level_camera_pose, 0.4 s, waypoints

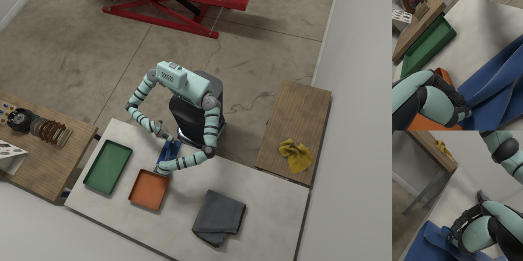R -321 1505 499, 16 98 -10, 84 -19 -51, 0, tips 15 36 102, 17 47 103, 3 40 106. L -389 1504 297, 16 99 -2, 97 -16 -20, 0, tips 15 -26 104, 17 -36 103, 4 -35 104. Base. Camera 1580, -9 93 36, 99 10 0
R420876375516598490584481449000t500500500i500500500m500500500 L403876324516599498597484480000t500500500i500500500m500500500 B500500500

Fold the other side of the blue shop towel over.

R414882377519598489583478449000t502524486i500489495m502487492 L396882326520598496596479481000t502469485i496519488m501507494
